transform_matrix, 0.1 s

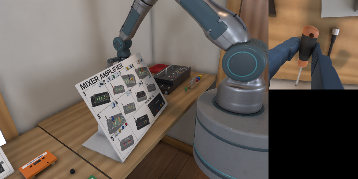R 602 -13 852, 0 0 -100, 19 98 0, 32. Base. Camera -46 691 1282, 58 -69 -43, -78 -62 -7
matrix: -0.982 0.187 -0.004 0.602 0.187 0.982 0.002 -0.013 0.004 0.002 -1.000 0.852; gripper: 0.032
base: 0.000 0.000 0.000

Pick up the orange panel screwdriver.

matrix: -0.980 0.200 -0.012 0.602 0.200 0.980 0.004 -0.013 0.013 0.001 -1.000 0.857; gripper: 0.022
